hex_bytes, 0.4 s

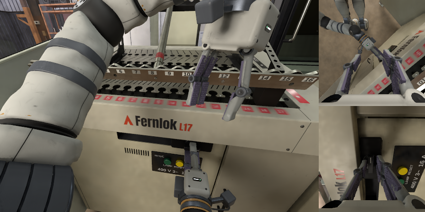R 103 322 301, 17 0 99, 0 100 0, 25. L 97 111 220, -15 98 -11, -58 0 82, 59. Camera 1060, 0 47 88, 100 0 0

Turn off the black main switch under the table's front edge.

8067E682B800800800CBA800800800800800800818
